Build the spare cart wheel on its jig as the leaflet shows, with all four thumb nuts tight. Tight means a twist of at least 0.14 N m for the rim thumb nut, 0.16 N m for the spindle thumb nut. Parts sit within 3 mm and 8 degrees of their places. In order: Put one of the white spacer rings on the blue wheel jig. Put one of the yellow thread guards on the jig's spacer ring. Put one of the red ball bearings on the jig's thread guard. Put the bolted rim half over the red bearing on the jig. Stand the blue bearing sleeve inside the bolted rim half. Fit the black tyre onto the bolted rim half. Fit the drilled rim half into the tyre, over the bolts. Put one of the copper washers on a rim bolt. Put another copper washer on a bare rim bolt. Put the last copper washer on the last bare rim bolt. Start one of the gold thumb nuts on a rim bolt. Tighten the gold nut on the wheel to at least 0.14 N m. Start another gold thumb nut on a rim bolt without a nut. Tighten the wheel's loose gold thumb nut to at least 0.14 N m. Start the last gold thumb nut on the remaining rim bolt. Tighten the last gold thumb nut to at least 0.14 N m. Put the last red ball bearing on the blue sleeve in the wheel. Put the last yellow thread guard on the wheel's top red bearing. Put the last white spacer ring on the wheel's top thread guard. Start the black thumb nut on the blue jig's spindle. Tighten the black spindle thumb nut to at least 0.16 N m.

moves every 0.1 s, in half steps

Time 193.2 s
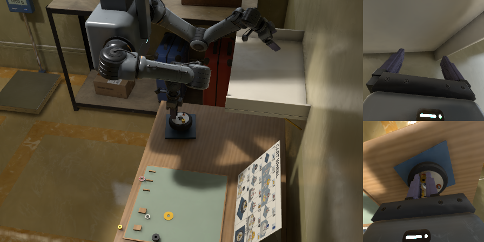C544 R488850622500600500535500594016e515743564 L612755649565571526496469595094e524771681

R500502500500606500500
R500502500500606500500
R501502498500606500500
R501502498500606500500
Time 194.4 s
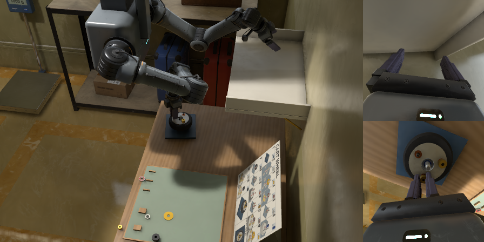C544 R488850622500600500535500406016e512754557 L612755649565571526496469595094e524771681

R500500500500606500500e499500502
R500500500500606500500e500502500
R500500500500606500500e501500503
R500500500500606500500e503496504
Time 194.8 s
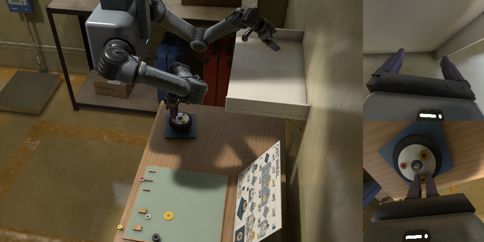C544 R488850622500600500456500410016e512754557 L612755649565571526496469595094e524771681

R499500502500606500500e499500502
R499500502500606500500e499500502
R499500502500606500500e500502500
R500500500500606500500e501500498
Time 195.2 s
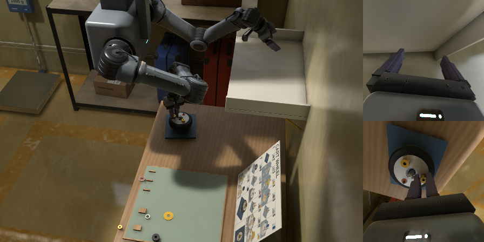C544 R488850622500600500405500470016e512754558 L612755649565571526496469595094e524771681

R500500500502608501500e499502497
R500500500502606501500e500498500
R499500502500606500500e498504499
R499500502500604500500
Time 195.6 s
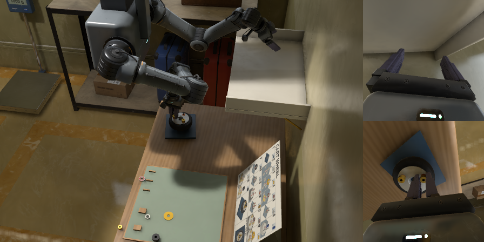C544 R488850622500600500413500549016e512754557 L612755648565571526496469595094e524771681

R500500500500596500500e497506496
R500500500500580500500e504494502
R500500500500546500500
hold
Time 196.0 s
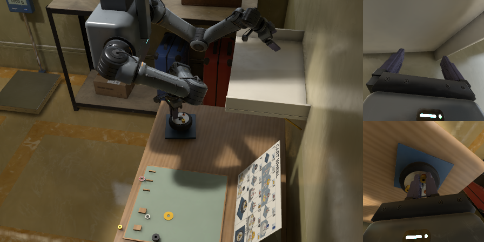C544 R488850622500600500453500588016e511756557 L612755649565571526496469595094e524771681

R500500500500502500500
hold
R500500500500500500515
R500500500500500500509
hold
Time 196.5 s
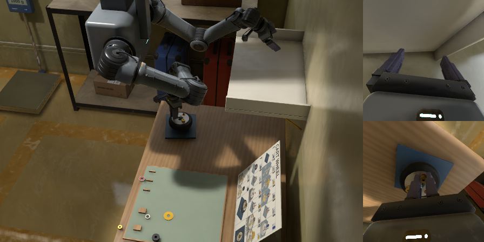C544 R488850622500600500454500589022e511756557 L612755649565571526496469595094e524771681

hold
R500496500
R500482500
R502468501500492500500e516462508
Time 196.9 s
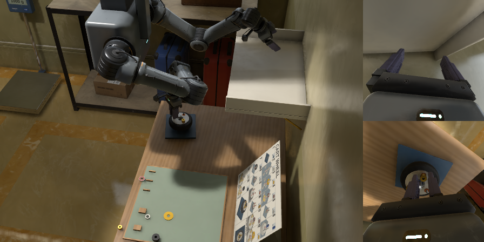C544 R488847622500600500453500588025e511755557 L612755649565571526496469595094e524771681

R502476501500456500500e522446518
R500492500500418500500e518452521
R498500499500402500500e510472512
R500498500500398500500
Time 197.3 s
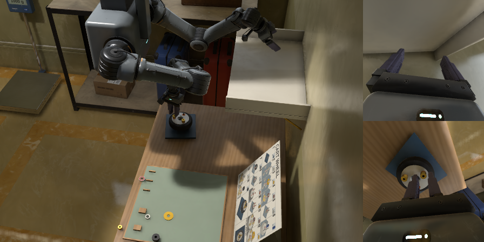C544 R488845622500600500411500546025e515745560 L612755649565571526496469595094e524771681

R500500500499400502500
R499500502499400502500
R500500500500398500500e505480512
R500500500500398500500e500502500
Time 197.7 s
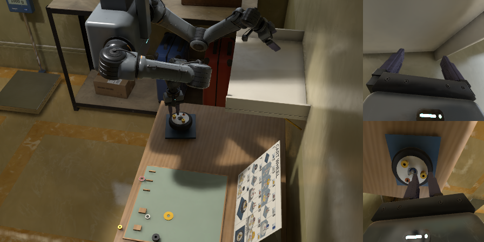C544 R488845622500600500405500470025e516740564 L612755649565571526496469595094e524771681

R500500500500398500500e500504496
R500500500500398500500e499506493
R502500501500398500500e500500500
R500500500500400500500e499504497
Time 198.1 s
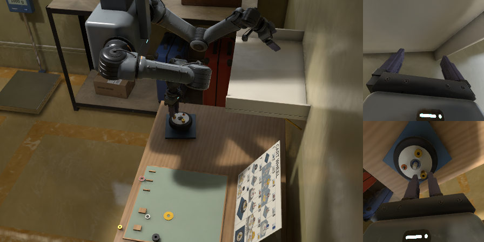C544 R488845622500600500454500411025e516741563 L612755649565571526496469595094e524771681

R500500500500400500500e501498498
R500500500500398500500e500500500
R502500501500398500500e501500498
R500500500500398500500e500502496
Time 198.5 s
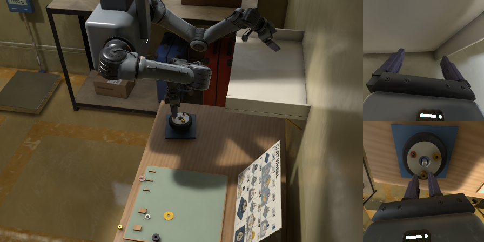C544 R488845622500600500519500402025e516741563 L612755649565571526496469595094e524771681

R501500498500398500500e501498498
R500500500500398500500e501500498
R500500500500398500500e502496501
R500500500500400500500e501500498
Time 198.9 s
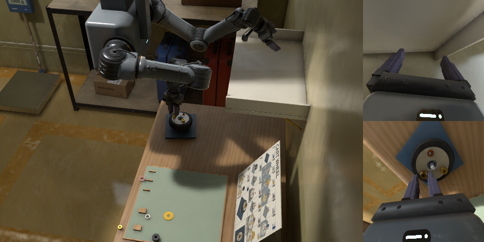C544 R488845622500600500588500452025e516741563 L612755649565571526496469595094e524771681

R500500500500400500500e501498498
R500500500500398500500e499502497
R500500500500398500500e500498500
R500500500500398500500e501500498
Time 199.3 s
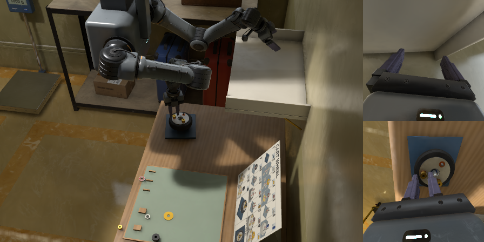C544 R488845622500600500596500528025e516741563 L612755649565571526496469595094e524771681

R500500500500398500500e502496501
R500500500500398500500e499504497
R500498500500398500500
R500500500499402502500
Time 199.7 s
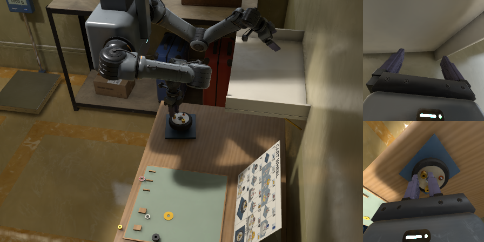C544 R488845622500600500549500587025e516740563 L612755649565571526496469595094e524771681

R500500500500410500500
R499502502500424500500
R498512499500454500500
R500520500
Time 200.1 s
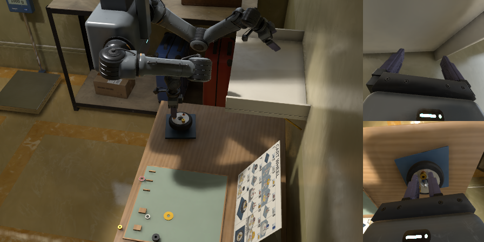C544 R488847622500600500505500600025e517735567 L612755649565571526496469595094e524771681

R500522500
R500516500
R500508500
hold
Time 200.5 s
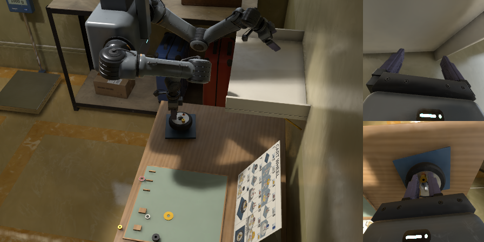C544 R488850622500600500506500600025e517738568 L612755649565571526496469595094e524771681

hold
R500500500500500500475
Re498510495
hold
Re498512492
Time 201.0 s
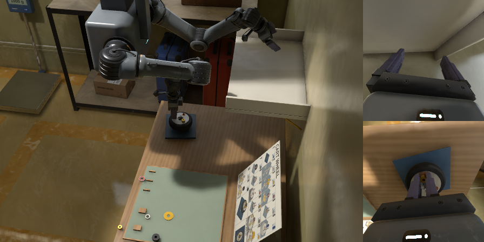C544 R488850622500600500505500600016e516739567 L612755649565571526496469595094e524771680

hold
hold
hold
hold
R500500500500502500500
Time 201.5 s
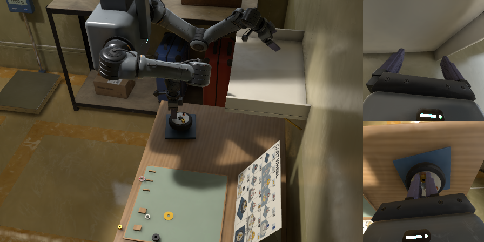C544 R488850622500600500506500600016e516740566 L612755649565571526496469595094e524771681

R500502500500516500500e497518489
R500502500500536500500
R500502500500566500500
R500502500500594500500
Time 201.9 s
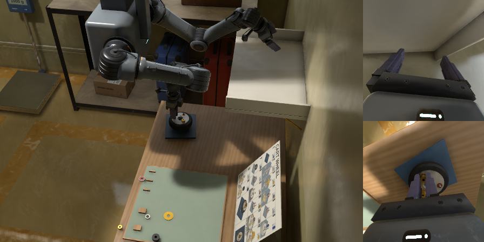C544 R488850622500600500542500591016e515744563 L612755649565571526496469595094e524771680

R500502500500604500500
R500502500500606500500
R500502500500606500500e490526485
R500502500500606500500
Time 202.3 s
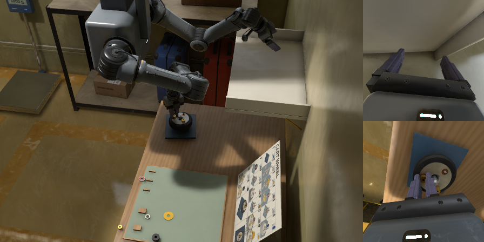C544 R488850622500600500595500532016e513751559 L612755649565571526496469595094e524771681

R500502500500606500500
R500502500500606500500e493516492
R498502499500604500500e502496501
R498502499500604500500e504492505
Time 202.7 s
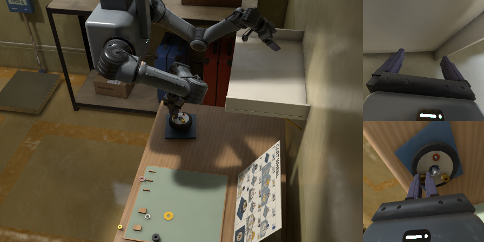C544 R488850622500600500588500453016e511754557 L612755649565571526496469595094e524771681

R498502499500606500500e501498503
R498502499500606500500e501500503
R500502500499606502500e499502502
R500502500499606502500e500502500
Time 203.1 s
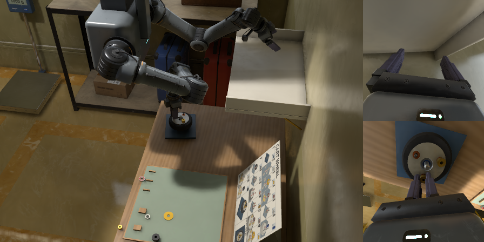C544 R489850622500600500527500404016e512754558 L612755649565571526496469595094e524771681

R498502499500606500500e498504499
R498502499500606500500e499502497
R498500499500606500500e498502499
R500500500500606500500e502494505
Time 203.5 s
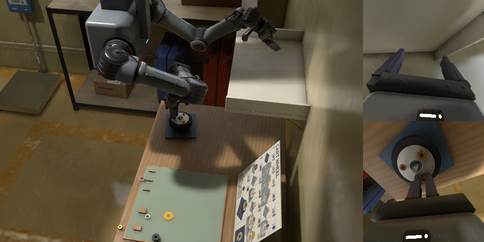C544 R488850622500600500449500414016e511754557 L612755649565571526496469595094e524771681

R499500502499606502500e499502502
R499500502499606502500e501498503
R499500502500606500500e498504499
R500500500500604500500e501498503
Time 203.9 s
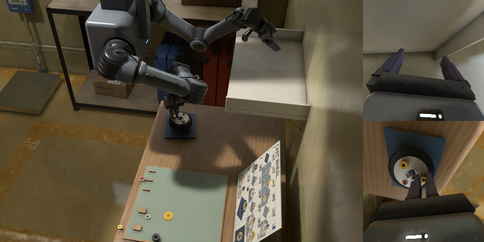C544 R488850622500600500402500478016e511754557 L612755649565571526496469595094e524771681

R500500500500606500500e502498501
R500500500500606500500e501496503
R499500502500606500500
R500500500500604500500e498504499
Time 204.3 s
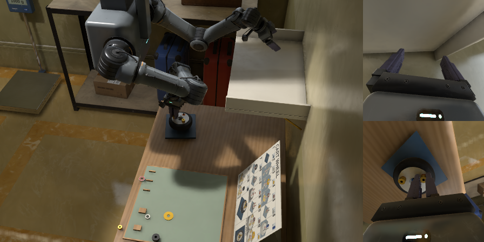C544 R488850622500600500417500556016e511755557 L612755648565571526496469595094e524771681

R500500500500594500500e502498501
R500500500500578500500
R500500500500548500500
hold
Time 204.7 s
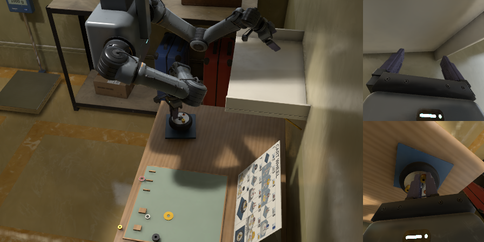C544 R488850622500600500451500587016e510756556 L612755649565571526496469595094e524771681

hold
hold
R500500500500500500515
R500500500500500500509
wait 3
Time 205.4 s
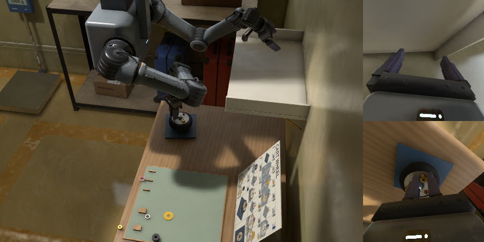C544 R488850622500600500452500588025e510757556 L612755649565571526496469595094e524771681

hold
R500490500
R500472500e512476504
R500470500500474500500e523448517
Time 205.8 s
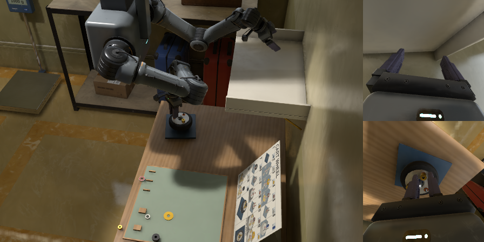C544 R488846622500600500449500586025e512754557 L612755649565571526496469595094e524771681

R502484501500430500500e522446523
R500496500500402500500e514460521
R498500499500394500500e507476513
R500500500500392500500
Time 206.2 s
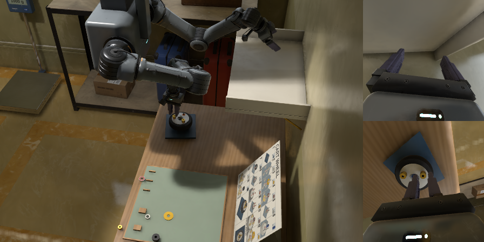C544 R488845622500600500405500530025e515745561 L612755649565571526496469595094e524771681

R502500501500392500500
R500500500500392500500
R500500500500392500500e503488506
R500500500500392500500e501500498
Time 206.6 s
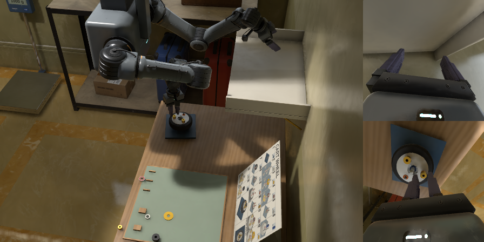C544 R488845622500600500413500450025e516740563 L612755649565571526496469595094e524771681

R500500500500392500500e498510495
R500500500500392500500e500500500
R500500500500392500500e498504499
R502500501500392500500e500500500
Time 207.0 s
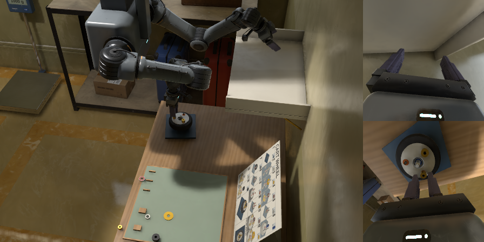C544 R488845622500600500469500405025e516741563 L612755649565571526496469595094e524771681

R500500500500392500500e499504497
R500500500500390500500
R500500500500392500500e500500500
R502500501500392500500e498508495
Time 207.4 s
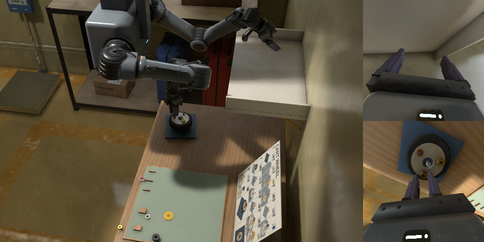C544 R488845622500600500557500418025e516741563 L612755649565571526496469595094e524771681

R498500499500392500500e499504497
R500500500500392500500e500500500
R500500500500392500500e500500500
R500500500500392500500e502496501
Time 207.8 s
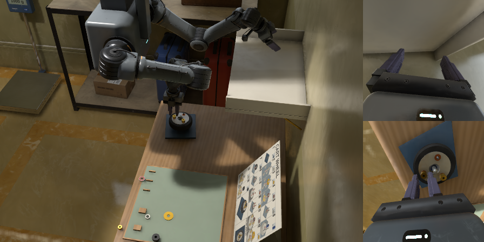C544 R488845622500600500597500477025e516741563 L612755649565571526496469595094e524771681

R500500500500390500500e502496501
R500500500500390500500e500502496
R500500500500392500500e500498500
R500500500500392500500e501498498
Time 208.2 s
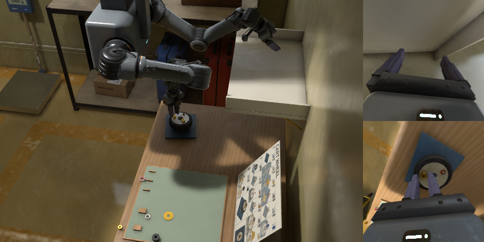C544 R488845622500600500576500565025e516741563 L612755649565571526496469595094e524771681

R500500500499392502500e502496501
R500500500499398502500
R502500501500410500500
R500506500500434500500
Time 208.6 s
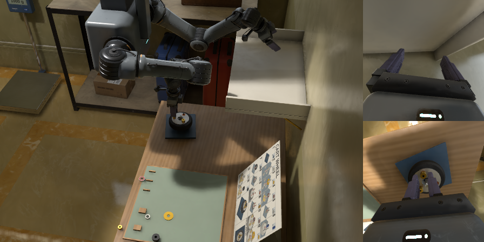C544 R488845622500600500514500599025e517738566 L612755649565571526496469595094e524771681

R498516499500470500500
R500522500
R500522500
R500514500
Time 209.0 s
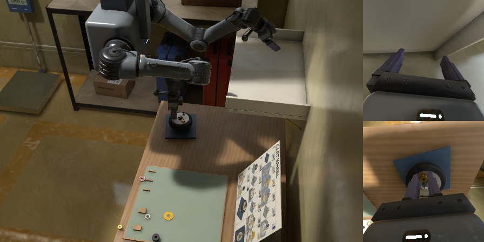C544 R488849622500600500507500600025e516739567 L612755649565571526496469595094e524771681

R500506500
hold
hold
hold
R500500500500500500475
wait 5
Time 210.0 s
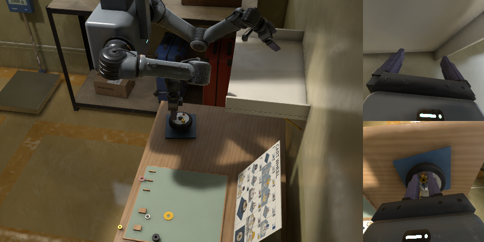C544 R488850622500600500507500600024e516739567 L612755649565571526496469595094e524771681

hold
hold
hold
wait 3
R500500500500508500500
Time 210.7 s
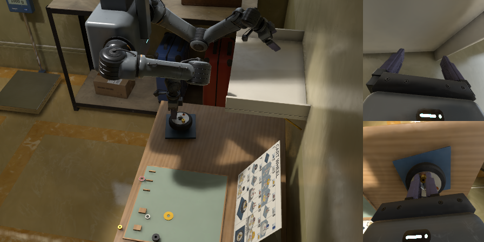C544 R488850622500600500507500600016e516739567 L612755649565571526496469595094e524771681

R500500500500524500500
R500502500500550500500
R500502500500580500500
R500502500500600500500
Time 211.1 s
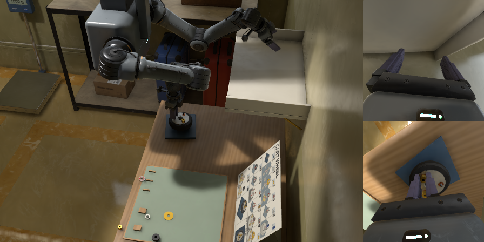C544 R488850622500600500552500586016e515743564 L612755649565571526496469595094e524771681

R500502500500606500500
R500502500500606500500
R500502500500606500500
R500500500500606500500
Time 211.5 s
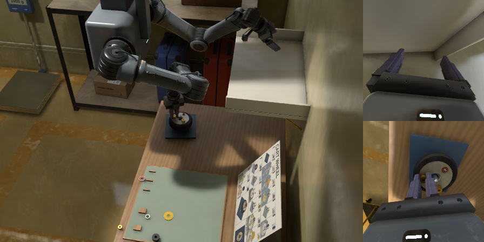C544 R488850622500600500598500521016e513751559 L612755649565571526496469595094e524771681

R500500500500606500500e492520489
R500502500500606500500e496510495
R500500500500606500500e500500500
R500500500500606500500e498502499
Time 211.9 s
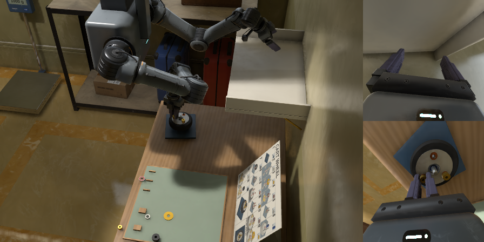C544 R488850622500600500582500443016e512754557 L612755649565571526496469595094e524771680

R498500499500606500500e499500502
R498500499500606500500e499502502
R500500500500604500500e501496507
R500500500500606500500e497502501
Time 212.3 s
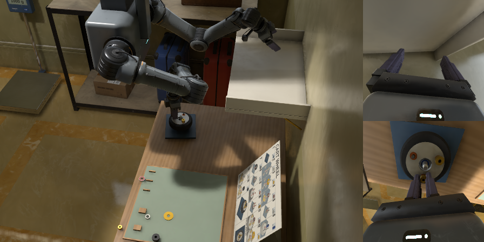C544 R489850622500600500516500401016e512754557 L612755649565571526496469595094e524771680

R500500500500606500500e499500502
R497500501500606500500e498506499
R500500500500606500500e501500503
R500500500500606500500e498504499
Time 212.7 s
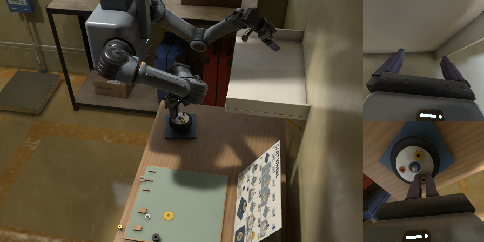C544 R488850622500600500439500420016e512754557 L612755649565571526496469595094e524771680

R500500500500606500500e499500502
R499500502500606500500e501496503
R500500500500606500500e502496501
R500500500500606500500e501500498
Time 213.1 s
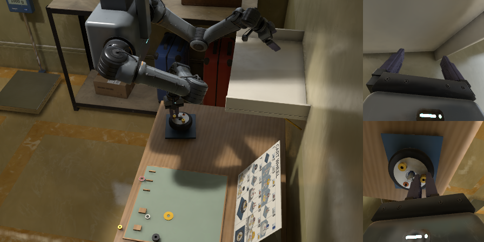C544 R488850622500600500401500489016e511754558 L612755649565571526496469595094e524771681

R500500500500606500500e501502498
R500500500500606500500e499502497
R500500500500604500500e499500497
R500500500500600500500
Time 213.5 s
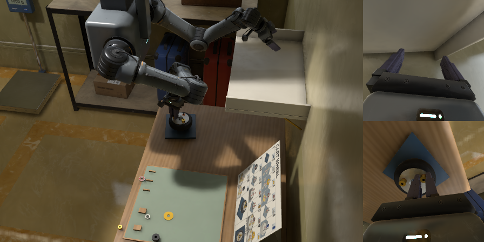C544 R488850622500600500423500564016e511755557 L612755649565571526496469595094e524771681

R500500500500590500500e490522488
R500500500500564500500
R500500500500528500500
hold
